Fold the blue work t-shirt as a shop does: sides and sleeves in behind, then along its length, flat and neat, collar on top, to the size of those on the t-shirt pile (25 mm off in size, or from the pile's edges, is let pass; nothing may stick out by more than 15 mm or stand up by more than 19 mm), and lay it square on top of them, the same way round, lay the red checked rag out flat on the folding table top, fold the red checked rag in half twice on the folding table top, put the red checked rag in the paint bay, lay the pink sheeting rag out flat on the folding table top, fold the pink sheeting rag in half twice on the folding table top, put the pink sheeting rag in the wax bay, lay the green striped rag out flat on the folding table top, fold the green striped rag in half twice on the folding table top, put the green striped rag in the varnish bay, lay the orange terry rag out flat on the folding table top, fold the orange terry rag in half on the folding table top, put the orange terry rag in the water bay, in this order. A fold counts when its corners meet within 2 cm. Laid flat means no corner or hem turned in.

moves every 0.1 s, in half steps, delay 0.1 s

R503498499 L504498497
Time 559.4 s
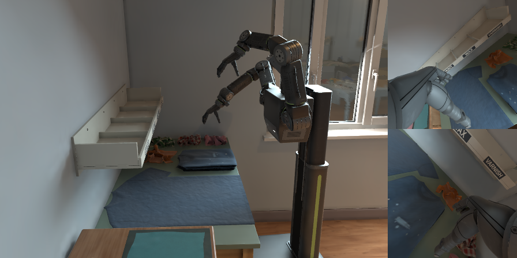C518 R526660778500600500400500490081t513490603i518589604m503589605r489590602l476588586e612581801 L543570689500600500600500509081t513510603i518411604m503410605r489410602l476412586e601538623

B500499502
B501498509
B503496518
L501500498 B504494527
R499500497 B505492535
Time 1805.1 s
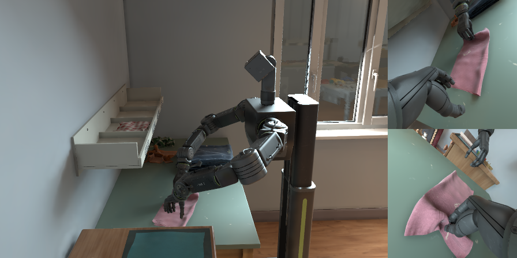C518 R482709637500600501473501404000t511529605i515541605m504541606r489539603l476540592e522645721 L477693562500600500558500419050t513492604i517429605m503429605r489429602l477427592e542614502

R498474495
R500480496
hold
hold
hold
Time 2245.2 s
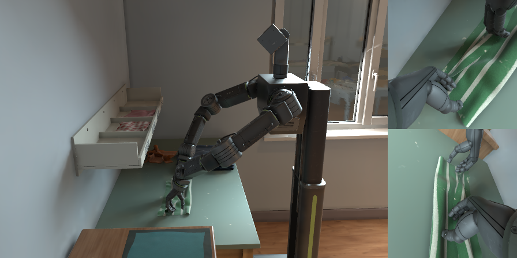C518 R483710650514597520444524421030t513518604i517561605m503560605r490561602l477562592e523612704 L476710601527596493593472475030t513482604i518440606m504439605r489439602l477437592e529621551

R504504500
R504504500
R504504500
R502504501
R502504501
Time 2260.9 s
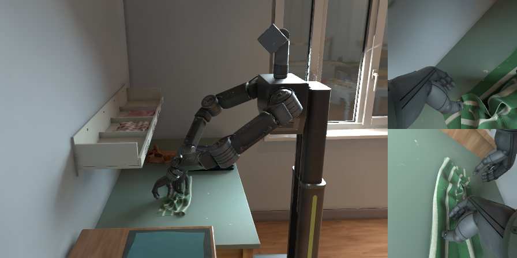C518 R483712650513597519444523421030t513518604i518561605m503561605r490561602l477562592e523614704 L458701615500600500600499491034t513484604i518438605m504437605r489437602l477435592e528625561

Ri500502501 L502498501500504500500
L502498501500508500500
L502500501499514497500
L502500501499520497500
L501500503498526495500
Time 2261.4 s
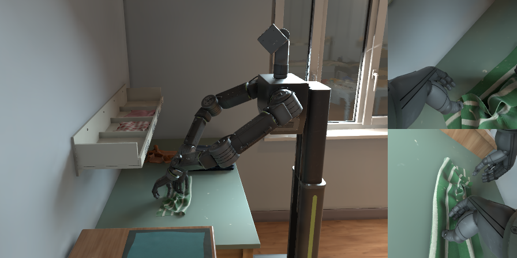C518 R483712650513597519444523421030t513518604i518560605m503561605r490561602l477562592e523614704 L458701615501600499599498484034t513484604i518438605m504437605r489437602l477435592e527625561

L501500503498530495500
R506502501 L501500503498534495500
L501502503498536495500
L501504503498536495500
L500508504498534495500
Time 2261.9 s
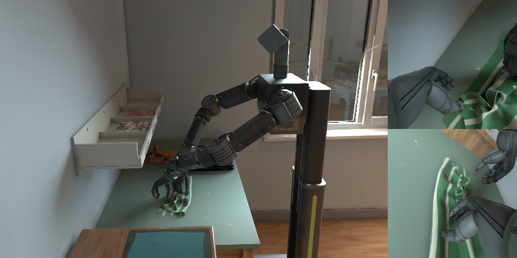C518 R483712650513597519444523421030t513518604i518561606m503561605r490561602l477562592e523614704 L458702616505600497593495463034t513484604i518438605m504437605r489437602l477435592e526622561

L500512504498532495500
L500518504500528496500
L503524504499518497500
L504530500
L504530500
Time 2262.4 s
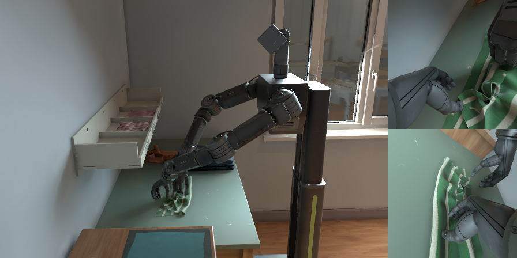C518 R483712650513597519444523421031t513518604i518561606m503561605r490561602l477562592e523614704 L458705617507600495584491446034t513484604i518438605m504437605r489437602l477435592e525623565

L503526499
L502520501
L502514501500500500500
Ri500501500
hold
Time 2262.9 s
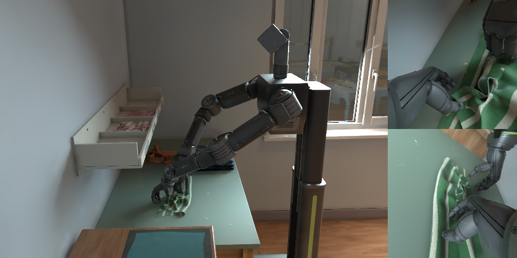C518 R483712650513597519444523421031t513518604i518561606m503561605r490561602l477562592e523614704 L458710617507600495583491446034t513484604i518438605m504437605r489437602l477435592e526625569

hold
Rm499501501
hold
Rm500501501
hold
Ri501501500 L507498503
L511498505
R504502502 L514498507e496494498
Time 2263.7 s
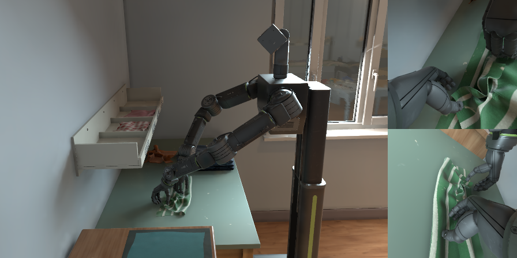C518 R483712650513597519444523421030t513518604i518561605m503561605r490561602l477562592e523614704 L458711617507600495583491446034t513484604i518438605m504437605r489437602l477435592e526625569

L513498506
R504504502i500501500
hold
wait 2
R504502502m500501500 Lt500495500i500504500m500505500r500505500l500505500
hold
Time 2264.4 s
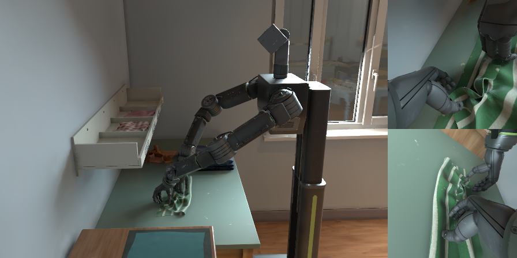C518 R483712650513597519444523421030t513518604i518561605m503560605r490561602l477562592e523614704 L459711618507600495584491446034t513484604i518438605m504437605r489437602l477435592e526625568

Ri499501500 Li500504500m500505500r500505500l500505500
Lt500496500i500504500m500505500r500505500l500505500
Lt500496500i500504500m500505500r500505500l500505500
Ri500501501 Lt500496500i500504500m500505500r500505500l500505500
R504504500m500502501 Lt500496500i500504500m500505500r500505500l500505500
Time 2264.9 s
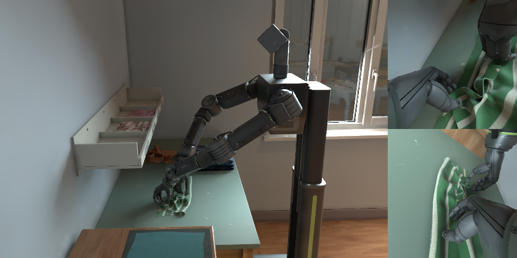C518 R483712650514597519444524421030t513518604i517560605m503561605r490561602l477562592e523614704 L459711618507600495583491446018t513476604i518445605m504446605r489446602l477445592e526625568

Lt500496500i500504500m500505500r500505500l500505500
Lt500496500i500504500m500505500r500505500l500505500
R505502503 Lt500496500i500504500m500506500r500506500l500505500
Ri500502500 Lt500496500i500504500m500506500r500506500l500505500
Lt500495500i500504500m500506500r500506500l500505500
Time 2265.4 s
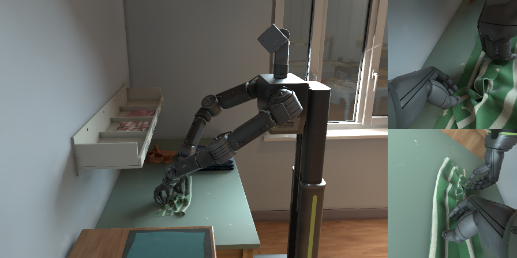C518 R483712650513597519444523421030t513518604i517560606m503561605r490561602l477562592e523614704 L459711618507600495583491446007t513471604i518450605m504453606r489454602l477451592e526625568

Lt500495500i500504500m500506499r500506500l500506500
Lt500495500i500505500m500506499r500506500l500506500
Lt500495500i500505500
Lt500493500i500506500
Lt500492499i500506498
